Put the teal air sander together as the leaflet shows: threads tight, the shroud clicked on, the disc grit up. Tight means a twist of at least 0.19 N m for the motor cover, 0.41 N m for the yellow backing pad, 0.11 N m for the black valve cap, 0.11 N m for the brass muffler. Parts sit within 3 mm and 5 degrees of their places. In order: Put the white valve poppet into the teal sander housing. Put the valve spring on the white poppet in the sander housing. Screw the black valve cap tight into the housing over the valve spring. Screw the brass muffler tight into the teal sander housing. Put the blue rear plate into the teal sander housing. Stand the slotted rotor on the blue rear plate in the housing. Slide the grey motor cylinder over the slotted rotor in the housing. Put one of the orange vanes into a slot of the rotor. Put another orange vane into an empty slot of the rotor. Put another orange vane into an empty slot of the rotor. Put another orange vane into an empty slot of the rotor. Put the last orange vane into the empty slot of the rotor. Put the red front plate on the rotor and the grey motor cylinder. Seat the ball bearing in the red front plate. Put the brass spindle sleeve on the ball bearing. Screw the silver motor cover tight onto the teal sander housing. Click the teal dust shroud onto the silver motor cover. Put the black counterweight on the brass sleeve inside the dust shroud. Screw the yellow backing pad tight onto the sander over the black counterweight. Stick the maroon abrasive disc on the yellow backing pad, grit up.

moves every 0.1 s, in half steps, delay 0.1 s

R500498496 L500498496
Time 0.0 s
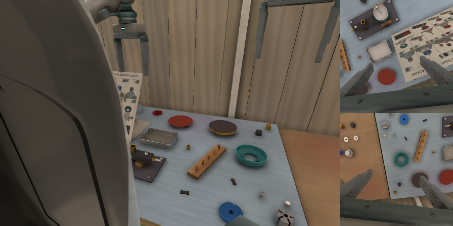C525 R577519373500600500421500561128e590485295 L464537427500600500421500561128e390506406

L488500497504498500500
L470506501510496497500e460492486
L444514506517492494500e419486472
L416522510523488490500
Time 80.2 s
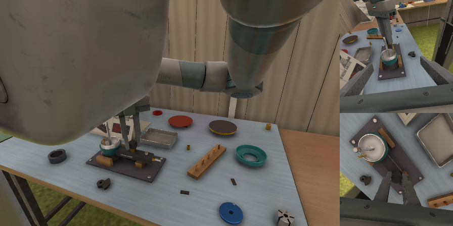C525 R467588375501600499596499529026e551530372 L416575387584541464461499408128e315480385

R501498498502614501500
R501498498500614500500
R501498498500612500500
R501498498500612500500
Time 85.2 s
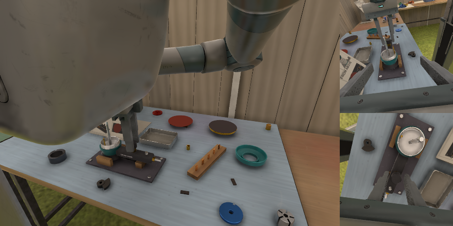C525 R467588375501600500508500600041e551513382 L416575387584541464461499408128e315480385

R501498496500412500500
R501498498500424500500
R501498498500448500500
hold
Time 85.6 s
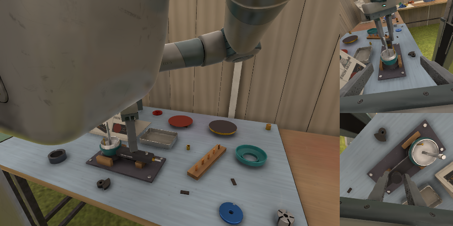C525 R467588375501600501464500593041e550507385 L416575387584541464461499408128e315480385

hold
R501500498
hold
hold
hold
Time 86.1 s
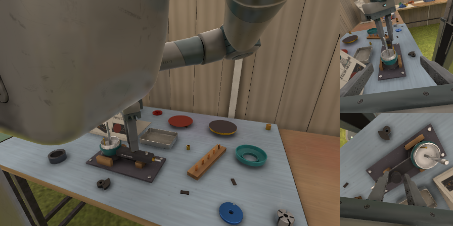C525 R467588375501600501457500590041e550505385 L416575387584541464461499408128e315480385

R501498496500500500496
hold
R501498496500500500496
hold
R501498498500500500496
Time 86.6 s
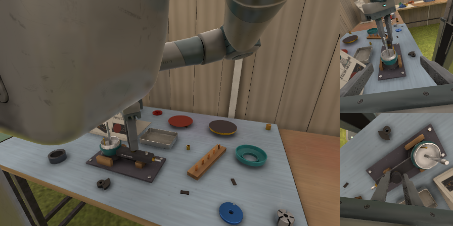C525 R467588375501600501457500590033e550505385 L416575387584541464461499408128e315480385

hold
R501498498500500500496
hold
R501498498500500500496
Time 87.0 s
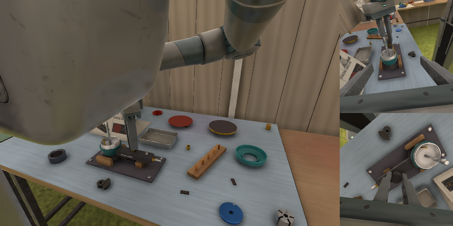C525 R467588375501600500457500590026e549505385 L416575387584541464461499408128e315480385

hold
R501498498500500500496
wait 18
R501500496500516500500
R501500496500546500500
R501500496502578501500
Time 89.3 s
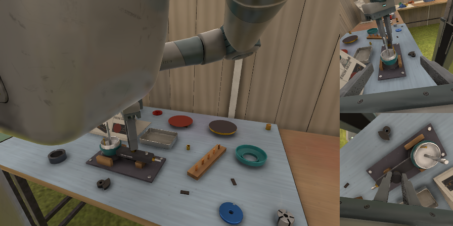C525 R467588375501600500460500592026e549505385 L416575387584541464461499408128e315480385

R501500496502600501500
R503498497502610501500
R503498497500612500500
R503498497500614500500
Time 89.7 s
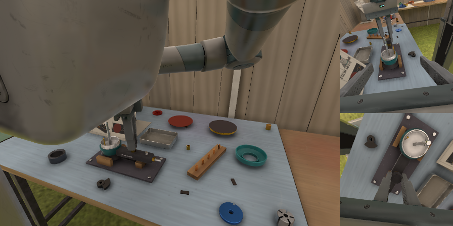C525 R467588375501600500509500600026e551512382 L416576387584541464461499408128e315480385

R503498499500614500500
R503498499502614501500
R503498499503614499500
R501498498503614499500
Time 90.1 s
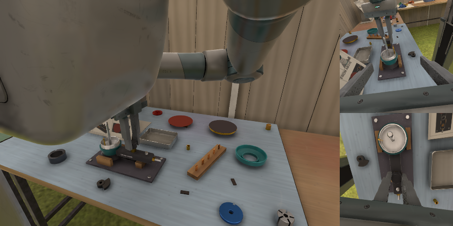C525 R468588375501600499563500577026e552521377 L416575387584541464461499408128e315480385

R501498498503614499500
R501498498502614501500
R501498498502612501500
R501498498502612501500
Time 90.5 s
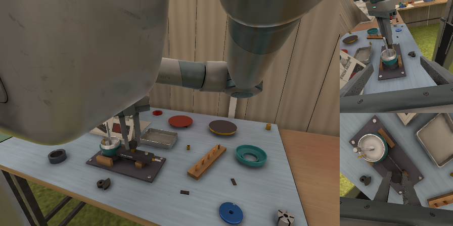C525 R467588375501600500596499528026e551530372 L416575387584541464461499408128e315480385

R501498498500614500500
R501498498500614500500
R501498498500614500500
R501498498502614501500
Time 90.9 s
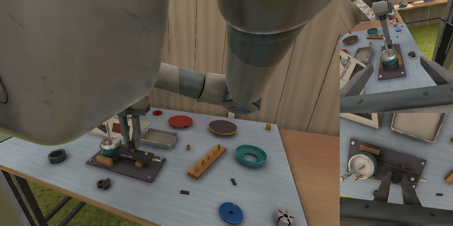C525 R467588375501600499595499469026e549539365 L416575387584541464461499408128e315480385

R503498499502614501500
R503498499502614501500
R503498497500598500500
R503498497500566500500
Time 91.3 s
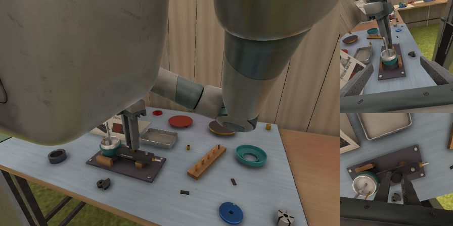C525 R467588375500600500561500421026e545548358 L416575387584541464461499408128e315480385

R503498497500536500500
hold
hold
hold
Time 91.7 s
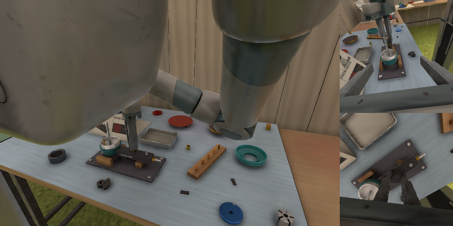C525 R467588375500600499542500409026e543552354 L416576387584541464461499408128e315480385

hold
R501498498500500500515
hold
hold
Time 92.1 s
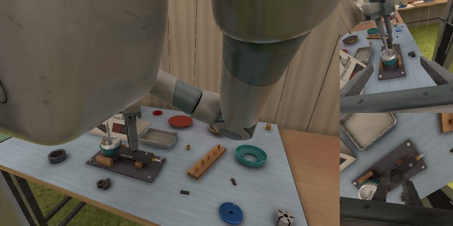C525 R467588375500600499542499409041e543552354 L416575387584541464461499408128e315480385

hold
hold
hold
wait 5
R501498496500488500500
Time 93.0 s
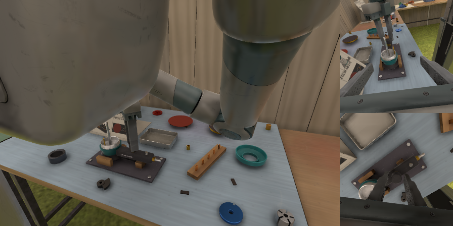C525 R467588375500600499542499409041e543552354 L416575387584541464461499408128e315480385

R501498496500464500500
R501498496500440500500
R501500498500422500500
R501500496500416500500
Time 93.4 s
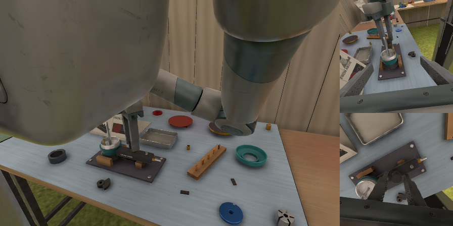C525 R467588375500600499558499419041e544550356 L416575387584541464461499408128e315480385

R503500499499412502500
R503498497499412502500
R501498496499412502500
R501498496500412500500
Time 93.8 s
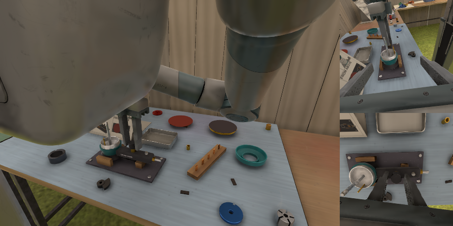C525 R467588375500600499588499453041e548543362 L416576387584541464461499408128e315480385

R501498498500412500500
R501498498500412500500
R501498498498412499500
R501498498497412501500
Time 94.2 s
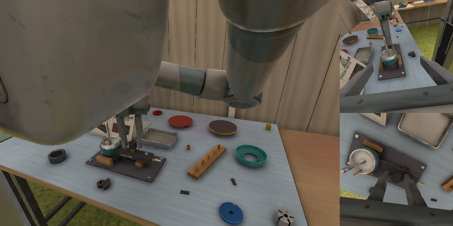C525 R467588375501600500600499498041e550536368 L416575387584541464461499408128e315480385

R501498498497412501500
R501498496499412502500
R501498496499412502500
R501498496500412500500
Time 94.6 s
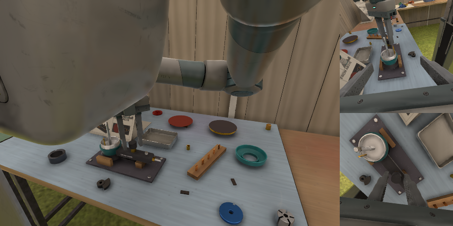C525 R467588375501600499590499543041e551529373 L416576387584541464461499408128e315480385

R501498498500414500500
R501498498500414500500
R501498498500412500500
R501498498500412500500
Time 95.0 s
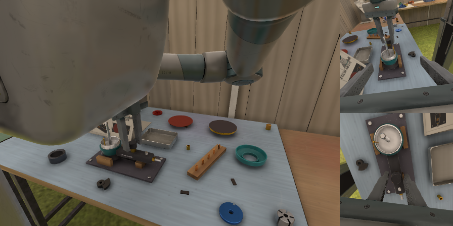C525 R467588375501600500562499578041e551522377 L416575387584541464461499408128e315480385

R503498497498412499500
R503498497498412499500
R503498497497412501500
R501498498499412502500
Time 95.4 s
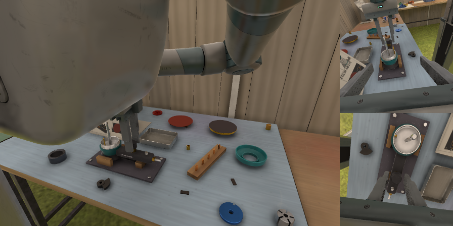C525 R468588375502600500520500598041e551515381 L416575387584541464461499408128e315480385

R501498498499412502500
R499498497500412500500
R501498498500424500500
R501498498500448500500
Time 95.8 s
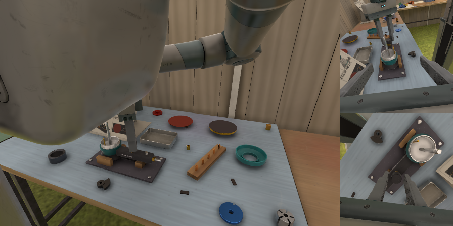C525 R467588375501600500474500596041e550509384 L416575387584541464461499408128e315480385

hold
hold
hold
hold
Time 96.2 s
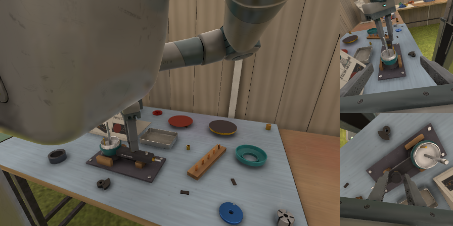C525 R467588375501600500458500591041e549506385 L416575387584541464461499408128e315480385

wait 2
R501498498500500500496
hold
R501498496500500500496
hold
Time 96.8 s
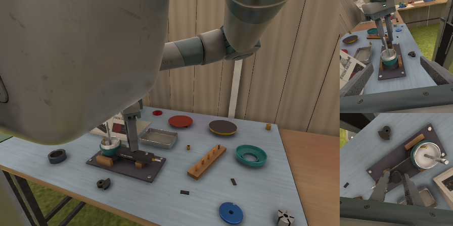C525 R467588375501600500458500591033e549506385 L416575387584541464461499408128e315480385

R501498496500500500496
hold
R501498498500500500496
hold
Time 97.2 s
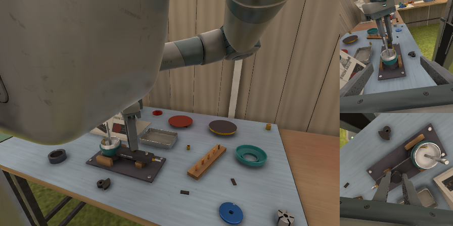C525 R467588375501600500458500591026e549506385 L416575387584541464461499408128e315480385

R501500498500500500496
hold
hold
hold
hold
R501498498
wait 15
R501498496500516500500
R501498496502546501500
R501498496502578501500
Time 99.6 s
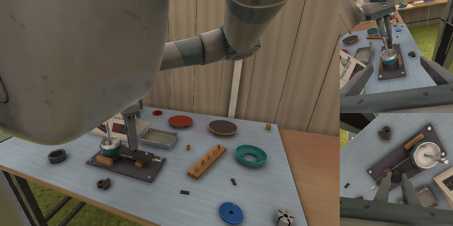C525 R467588375501600500461500592026e549506385 L416575387584541464461499408128e315480385

R501498496500600500500
R501498496500610500500
R501498496500612500500
R501498496503612499500
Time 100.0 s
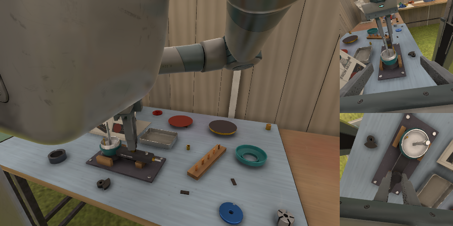C525 R467588375501600500510500600026e551512382 L416575387584541464461499408128e315480385

R501498496502612501500
R501498496502614501500
R501500498500614500500
R501500498500614500500
